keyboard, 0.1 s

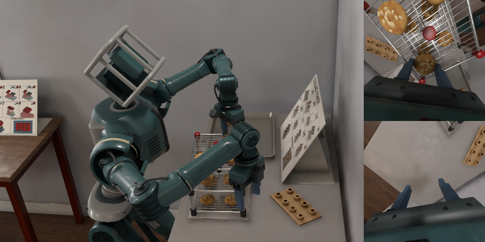R 93 865 1066, 0 100 0, 65 0 76, 70. L 77 894 1457, 0 100 0, -58 0 81, 53. Base. Camera 1127, -5 49 87, 99 11 0

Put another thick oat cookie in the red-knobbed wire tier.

L> f3 x1
